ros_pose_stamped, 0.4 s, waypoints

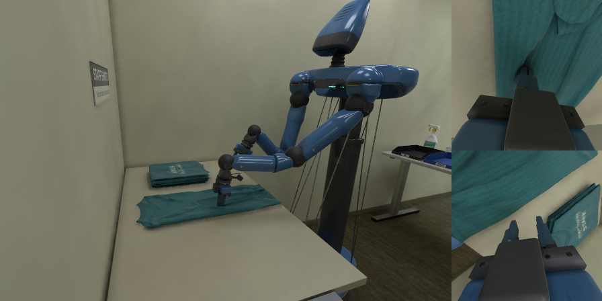R 530 -134 136, 50 0 -87, 84 -26 48, 40. L 680 72 25, 5 -15 -99, 0 -99 15, 2. Base. Camera 1007 1014 571, -33 -90 -27, -94 34 3
right_pose: {position: {x: 0.5303, y: -0.1337, z: 0.1356}, orientation: {x: 0.766, y: 0.589, z: 0.203, w: 0.158}}
right_gripper: {position: 0.0398}
left_pose: {position: {x: 0.6796, y: 0.0720, z: 0.0250}, orientation: {x: 0.997, y: 0.002, z: 0.027, w: 0.074}}
left_gripper: {position: 0.0020}
base: {forward: 0.0000, left: 0.0000, turn_left: 0.000}

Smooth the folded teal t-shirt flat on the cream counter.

right_pose: {position: {x: 0.5303, y: -0.1339, z: 0.1356}, orientation: {x: 0.766, y: 0.589, z: 0.204, w: 0.157}}
left_pose: {position: {x: 0.6796, y: 0.0587, z: 0.0363}, orientation: {x: 0.993, y: 0.004, z: 0.025, w: 0.115}}
left_gripper: {position: 0.0005}
